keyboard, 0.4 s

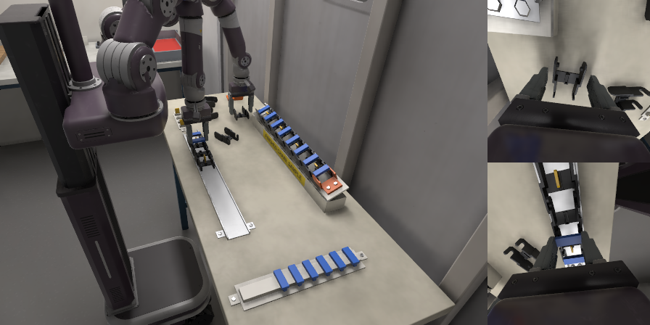R -155 601 970, 0 100 0, -94 0 -35, 47. L -2 621 1238, 0 100 0, -96 0 -29, 76. Base. Camera 658, 1 59 81, 100 -2 0

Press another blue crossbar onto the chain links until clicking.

R> a1 f4 s1 x10
